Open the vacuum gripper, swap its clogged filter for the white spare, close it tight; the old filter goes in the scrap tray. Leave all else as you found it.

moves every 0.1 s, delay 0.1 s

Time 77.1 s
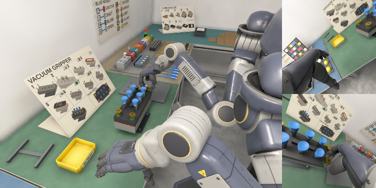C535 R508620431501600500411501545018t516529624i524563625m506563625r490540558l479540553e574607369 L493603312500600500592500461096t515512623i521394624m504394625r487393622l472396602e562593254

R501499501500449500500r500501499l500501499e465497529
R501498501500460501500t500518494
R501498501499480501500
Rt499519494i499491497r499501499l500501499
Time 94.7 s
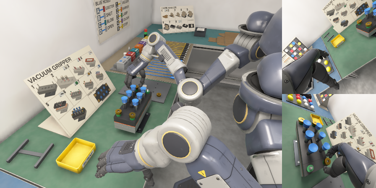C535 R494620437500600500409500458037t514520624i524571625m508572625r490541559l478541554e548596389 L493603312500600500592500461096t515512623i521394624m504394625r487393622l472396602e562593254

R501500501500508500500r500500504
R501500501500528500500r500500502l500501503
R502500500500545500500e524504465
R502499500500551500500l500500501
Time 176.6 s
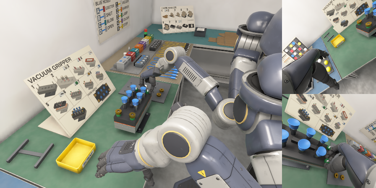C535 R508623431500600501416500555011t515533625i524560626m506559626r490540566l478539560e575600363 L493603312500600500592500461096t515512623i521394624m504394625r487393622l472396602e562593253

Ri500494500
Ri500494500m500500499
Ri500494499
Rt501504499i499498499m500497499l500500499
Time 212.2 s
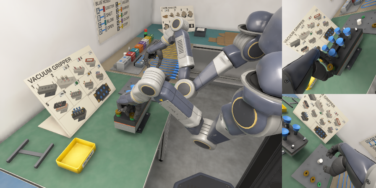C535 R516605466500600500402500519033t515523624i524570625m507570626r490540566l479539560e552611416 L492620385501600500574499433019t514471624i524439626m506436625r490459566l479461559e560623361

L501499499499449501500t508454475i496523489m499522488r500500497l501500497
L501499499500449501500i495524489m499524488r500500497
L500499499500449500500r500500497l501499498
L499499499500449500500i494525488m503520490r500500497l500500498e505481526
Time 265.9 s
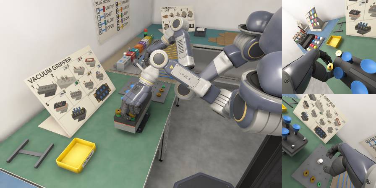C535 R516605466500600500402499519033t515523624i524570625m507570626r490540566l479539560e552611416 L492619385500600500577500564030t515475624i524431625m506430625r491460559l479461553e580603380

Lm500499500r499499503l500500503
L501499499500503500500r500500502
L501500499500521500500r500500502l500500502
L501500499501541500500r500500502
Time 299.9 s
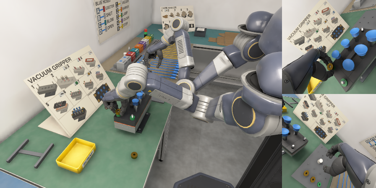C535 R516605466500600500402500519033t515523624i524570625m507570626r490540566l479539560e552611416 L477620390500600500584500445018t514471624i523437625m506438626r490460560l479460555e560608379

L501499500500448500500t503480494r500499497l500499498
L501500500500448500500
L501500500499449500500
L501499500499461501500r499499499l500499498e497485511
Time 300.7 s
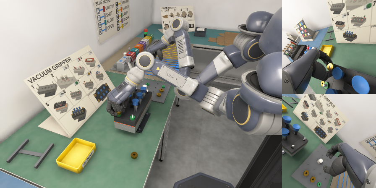C535 R516605466500600500402500519033t515523624i524570625m507570626r490540566l479539560e552611416 L477620390500600500589500545018t514471624i523437625m506438626r490458557l478458551e570602383

Lt502490498i499505499m500505498r500499500
Lt499500500i500501500m500500501r500501500
Lt500501500i500498500m500498500
Lt500502500i500497500m500497500r500501500
L501500499t500503499i500496499m500496499
Lt500507500i500493500m500491500r500501502l500501501
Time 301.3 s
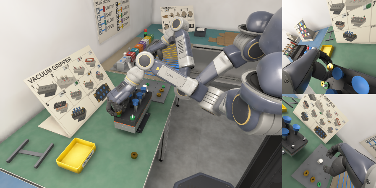C535 R516605466500600500402499519033t515523624i524570625m507570626r490540566l479539560e552611416 L477620390500600499589500545023t514473625i523435626m506436626r490458556l478458551e570602383

Lt501505500m500493500r500501504l500501503
Ll501503504
Lt501500500r500501506l501502505
Ll500500504
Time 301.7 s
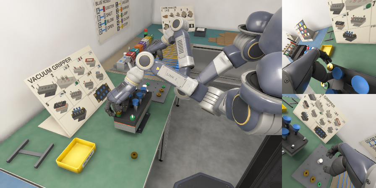C535 R516605466500600500402500519033t515523624i524570625m507570626r490540566l479539560e552611416 L477620390500600499589500545036t515479624i523429626m506428626r490459560l478460554e570602383

L501500499500511500500r500500504l500500503
L501500499500532499500r500500502
L501499499501546499500r500500502l500500502
L501499498501551500500
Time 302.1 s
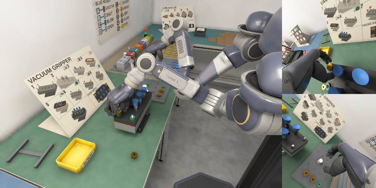C535 R516605466500600500402500519033t515523624i524570625m507570626r490540566l479539560e552611416 L477620390501600499597499524036t515479624i523428626m506428626r490460565l479461558e571604381

L500499498501551501500
L500499499501551501500e473501499
L501500499500551500500
L501499499500551500500
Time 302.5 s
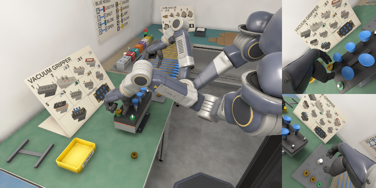C535 R516605466500600500402499519033t515523624i524570625m507570626r490540566l479539560e552611416 L477620390500600499586500449036t515479624i523428626m506428626r490460566l478461559e564607379

L500499499501540500500e464493499
L500499498501519500500
L502499499501505499500
hold
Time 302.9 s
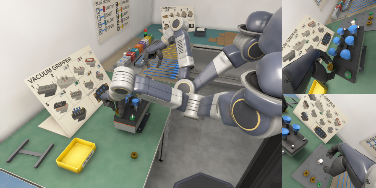C535 R516605466500600500402500519033t515523624i524570625m507570626r490540566l479539560e552611416 L477620390499600499546500411036t515479624i523428626m506428626r490460566l478461559e551605379

hold
Lt500495500i500506500m500506500
hold
Lt500495500i500506500m500506500
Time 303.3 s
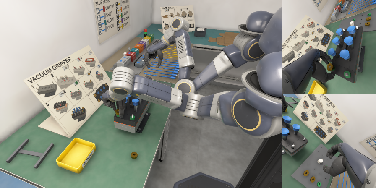C535 R517605466500600500402500519033t515523624i524570625m507570626r490540566l479539560e552611416 L477620390500600500545500411033t515477624i523430626m506429626r490460566l478461559e550605379

Lt500496500i500506500m500506500
Lt500496500i500506500m500506500
Lt499500500i500501500m500504500
L501500499500488500500t500493498i500504498m500504498r500500499
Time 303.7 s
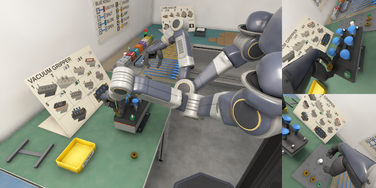C535 R516605466500600500402500519033t515523624i524570625m507570626r490540566l479539560e552611416 L477620390500600500545500411021t515473625i524436626m506436626r490460566l478461559e550605379

L501500499500467500500t501485495i499507497m500507496r500500497l501500498
L501500499499454500500t502485496e539504502
L501499499499450500500t502485496i499507498r500500497l501500497
L501499499500449500500t503484496i499508498m500508497r500500497
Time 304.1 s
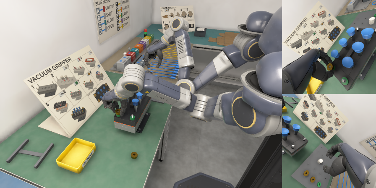C535 R516605466500600500402500519033t515523624i524570625m507570626r490540566l479539560e552611416 L477620390501600500578499437019t515471624i524438625m506437626r490460564l479461558e561607379

L501499499500448501500t503483495i498509497m500510496r500500497l500500498
L501499500499448501500t503482494i498510497r500500497l500500498
L501499500499449500500r500500497l500500498
L501499499499461500500l500499498e496485511
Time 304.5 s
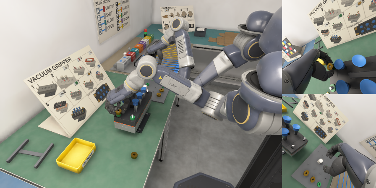C535 R516605466500600500402500519033t515523624i524570625m507570626r490540566l479539560e552611416 L477620390500600500599500511019t515471624i524437625m507437626r490460560l479460555e571605380

L501499499499481501500
L501499499500495500500r500499498l500499498
Lt503485496i498508498m499509496
Lt503488497i498506498m499508497l500499498
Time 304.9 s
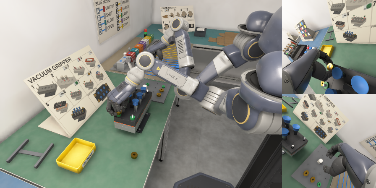C535 R516605466500600500402500519033t515523624i524570625m507570626r490540566l479539560e552611416 L477620390500600500589500546018t515470624i524438625m507437626r490460558l479459553e571601383

Lt501494499i499503499m500504499l500500499
Lt499500500i500501500m501500500r500500501l500500501
L501499499t499501500i501499500m500498500
Lt500502500i500498500m500497500
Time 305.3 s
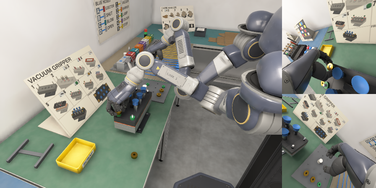C535 R516605466500600500402499519033t515523624i524570625m507570626r490540566l479539560e552611416 L477620390500600500589500545022t515472624i524436626m507435626r491459558l478459552e570601383

Lt500503500i500497500m500496500
Lt500506500i500492500m500493500r500500502l500500502
Lt500504500
Lt500503500i500496500r499499504l501502503
Li499499500r500500504l501502503
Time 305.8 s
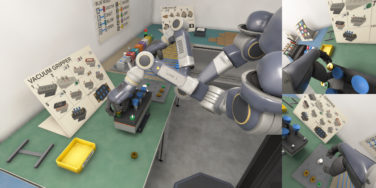C535 R516605466500600500402500519033t515523624i524570625m507570626r490540566l479539560e552611416 L477620390500600500589500545034t515477624i524429626m507428626r491459559l478459554e570601383

Lr500500504l500500503
L501500499500512500500l500500503
L501500499500533500500r500500502
L501499498500546500500r500500502
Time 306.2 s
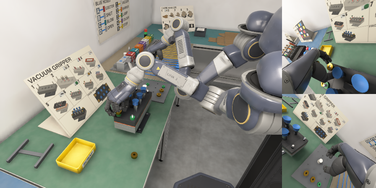C535 R516605466500600500402500519033t515523624i524570625m507570626r490540566l479539560e552611416 L477620391501600500592500538036t515478624i523428626m507427626r490459564l479460558e571602383

L500499498501550500500l500500501
L500499499501551500500e482504499
L500500499500551500500
L500499499501551500500
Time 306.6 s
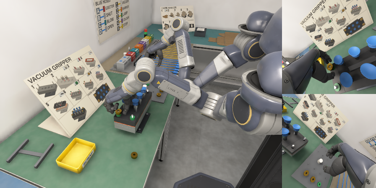C535 R517605466499600500402499519033t515523624i524570625m507570626r490540566l479539560e552611416 L478620390501600499594499466036t515478624i523428626m507427626r490459566l479461559e568606380

L500499499501551500500e457494500
L501499499501540500500
L501499498501519500500
L501499499501505500500
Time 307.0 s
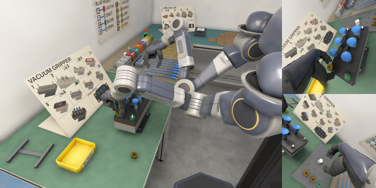C535 R516605466500600500402500519033t515523624i524570625m507570626r490540566l479539560e552611416 L477620390500600499549500413036t515478624i523428626m507427626r490459566l479461559e552604380

hold
hold
Lt500495500i500506500m499506499
hold
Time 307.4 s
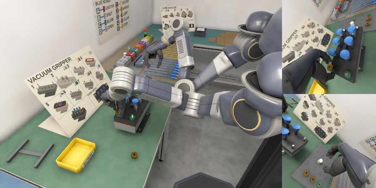C535 R517605466500600500402499519033t515523624i524570625m507570626r490540566l479539560e552611416 L477620390499600500545500411036t515478624i523428626m507427626r490459566l479461559e551604380

Li500506500m500506500
Lt500496500i500506500m500505500
Lt500496500i500506500m500505500
Lt500501500i500507500m500505500
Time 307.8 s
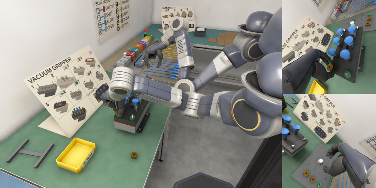C535 R516605466500600500402500519033t515523624i524570625m507570626r490540566l479539560e552611416 L477620390500600500545500411023t515474624i523435626m506435625r490459566l479461559e551604380

Lt500498499i500503499m500501499
Lt501490498i499505498m500503498r500500499l500500499
Lt502482495i499507497m500506497r500500497l500500497
Lt502478494i498510497m500508497l501500497
L501499499500488500500r500500497
